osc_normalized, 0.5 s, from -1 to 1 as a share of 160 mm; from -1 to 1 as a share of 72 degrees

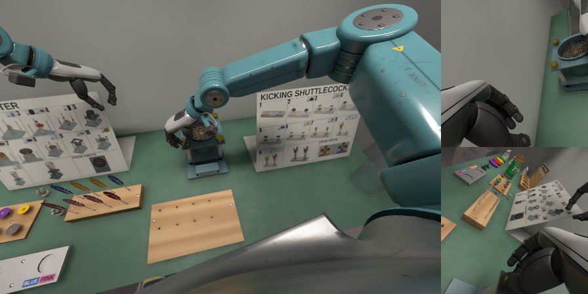R 477 -7 156, 0 0 -100, 39 92 0, 9, tips 19 40 124, 21 70 126, 4 59 128. L 634 190 253, 0 0 -100, -59 80 0, 19, tips 15 -30 125, 21 -64 126, 4 -64 125. Base. Head -19 53. Camera 153 -23 536, 57 -20 -80, -33 -95 0

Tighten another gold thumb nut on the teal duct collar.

[0.000, 0.001, -0.002, 0.000, 0.000, 0.000, 0.71, 0.046, -0.003, 0.007, 0.000, 0.019, 0.000, -0.010, 0.083, 0.029, 0.000, 0.000, 0.000, 0.000, 0.000, 0.000, 0.59, 0.000, 0.000, 0.000, 0.000, 0.000, 0.000, 0.000, 0.000, 0.000, 0.000, 0.000, 0.000, 0.000, 0.000]
